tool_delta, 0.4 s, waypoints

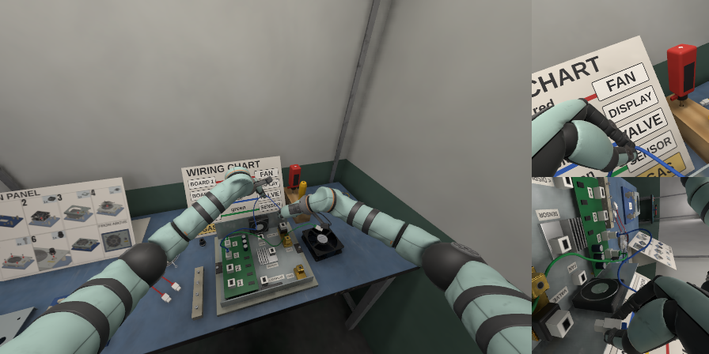R 63 510 482, -21 78 59, -97 -7 -25, 0, tips 11 30 104, 14 48 105, 6 38 53. L -12 454 535, 46 88 12, 26 0 -97, 0, tips 14 -33 105, 17 -41 105, 5 -38 53. Base. Camera 643, 0 57 82, 100 0 0

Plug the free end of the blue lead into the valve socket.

R513494521504505507499t508525489i504475487m500500500 L500498494501500500500t499502500i496492500m500501508 B500500500
